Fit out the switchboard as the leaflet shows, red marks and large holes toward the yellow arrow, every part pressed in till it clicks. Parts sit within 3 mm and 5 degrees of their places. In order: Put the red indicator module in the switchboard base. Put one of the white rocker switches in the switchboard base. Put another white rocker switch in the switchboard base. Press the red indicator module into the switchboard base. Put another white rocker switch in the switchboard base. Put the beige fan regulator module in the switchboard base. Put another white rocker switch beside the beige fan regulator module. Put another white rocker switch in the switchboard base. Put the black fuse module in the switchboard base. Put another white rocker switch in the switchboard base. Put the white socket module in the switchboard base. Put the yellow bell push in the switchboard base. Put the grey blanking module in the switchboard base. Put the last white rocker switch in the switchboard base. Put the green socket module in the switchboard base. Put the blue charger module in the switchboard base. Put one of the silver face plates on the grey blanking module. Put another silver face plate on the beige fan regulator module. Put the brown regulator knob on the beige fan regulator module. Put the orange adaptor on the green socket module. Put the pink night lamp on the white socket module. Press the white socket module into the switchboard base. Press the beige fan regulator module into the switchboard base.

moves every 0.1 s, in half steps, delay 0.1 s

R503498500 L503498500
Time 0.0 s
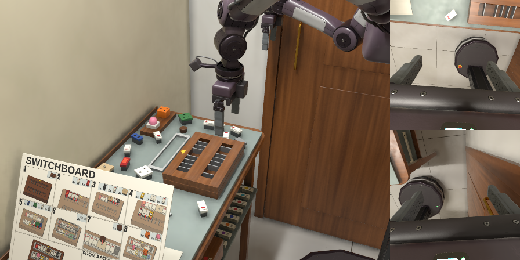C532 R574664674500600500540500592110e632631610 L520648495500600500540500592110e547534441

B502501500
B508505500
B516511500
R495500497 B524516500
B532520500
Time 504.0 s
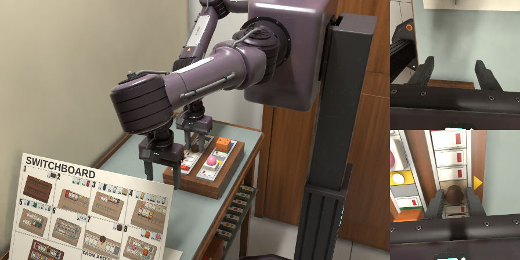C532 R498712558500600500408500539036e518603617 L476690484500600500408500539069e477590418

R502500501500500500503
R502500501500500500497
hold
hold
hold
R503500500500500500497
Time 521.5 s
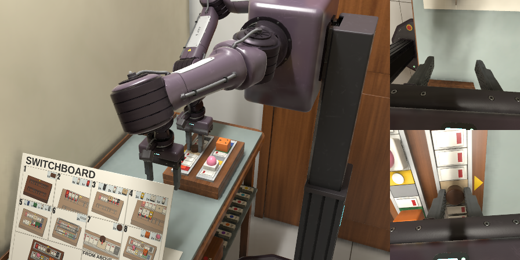C532 R498712558500600500408500539030e518604617 L476690484500600500408500539069e477590418

R503498502
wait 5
R502502501
R504504501
R504506501e496498495
R504508501
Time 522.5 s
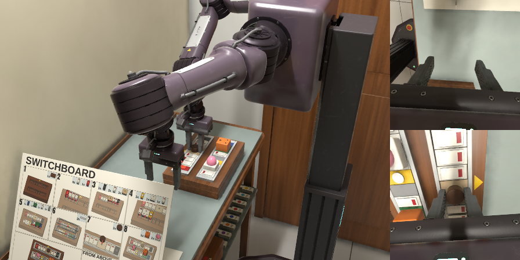C532 R498712558500600500408500539030e518603617 L476690484500600500408500539069e477590418

R504510501
R504512501
R504516501
R504520501
R504522501
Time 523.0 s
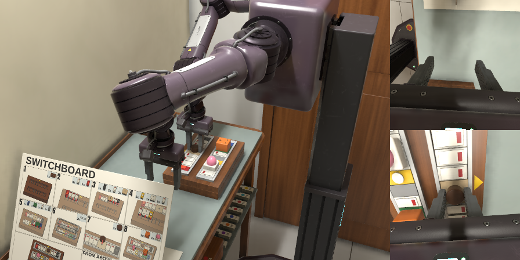C532 R498712558500600500408500539030e518603617 L477690484500600500408500539069e477590418

R504524501
R504528501
R504530501
hold
hold
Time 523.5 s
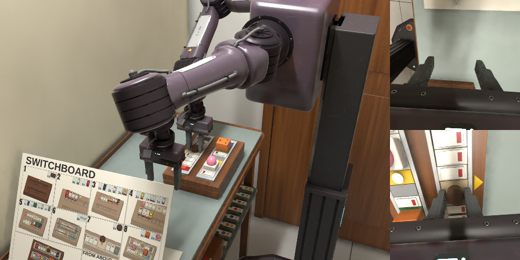C532 R498712558500600500408500539030e518603617 L477690484500600500408500539069e477590418

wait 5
R504528501
R503524502
R503520502
R503518502
R502514501
R502510501
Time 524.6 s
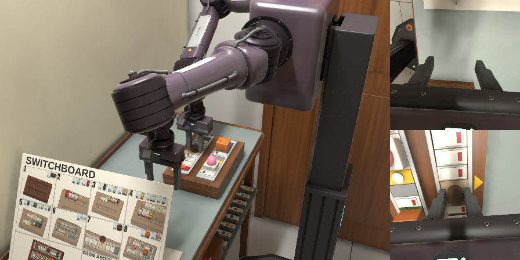C532 R498712558500600500408500539030e518603617 L477690484500600500408500539069e477590418

R502508501
R502504501
R503502500
R503498500
hold
